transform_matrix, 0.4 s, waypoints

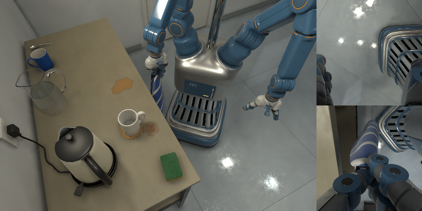R 321 -207 861, -1 1 -100, -71 70 1, 0, tips 0 -3 116, 20 6 119, -20 6 119. L 290 330 722, 0 0 -100, 0 -100 0, 115, tips 0 72 116, 15 -71 117, -15 -71 117. Camera 951 52 1584, -51 -22 -83, -33 94 -4
right matrix: -0.705 -0.709 -0.006 0.321 -0.709 0.705 0.006 -0.207 0.000 0.009 -1.000 0.861; gripper: 0.000; thumb: 0.000 -0.003 0.116; index: 0.020 0.006 0.119; middle: -0.020 0.006 0.119
left matrix: 1.000 0.001 0.000 0.290 0.001 -1.000 0.000 0.330 0.000 0.000 -1.000 0.722; gripper: 0.115; thumb: 0.000 0.072 0.116; index: 0.015 -0.071 0.117; middle: -0.015 -0.071 0.117

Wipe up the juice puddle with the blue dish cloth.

right matrix: -0.705 -0.709 -0.006 0.332 -0.709 0.705 0.006 -0.211 0.000 0.009 -1.000 0.857; thumb: 0.000 0.002 0.112; index: 0.016 0.002 0.117; middle: -0.016 0.003 0.117
